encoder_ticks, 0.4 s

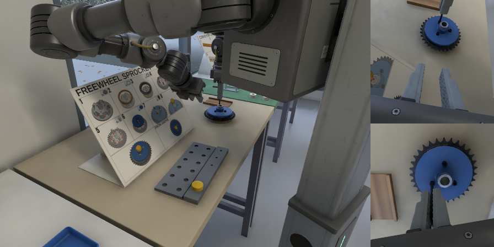R joints 93 20 -117 115 -65 -8 -33, 435 -152 977, 1 0 -100, -58 81 0, 5. L joints 79 35 -112 136 -24 -39 -91, 374 38 1030, 24 -66 -71, -94 -34 0, 24. Torso joints 873. Base. Camera -264 600 1358, 70 -56 -45, -63 -78 0
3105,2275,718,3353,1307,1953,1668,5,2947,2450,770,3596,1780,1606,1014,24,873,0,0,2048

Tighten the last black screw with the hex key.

3074,2286,765,3349,1258,1941,2289,0,2947,2450,771,3596,1780,1606,1015,24,872,0,0,2048
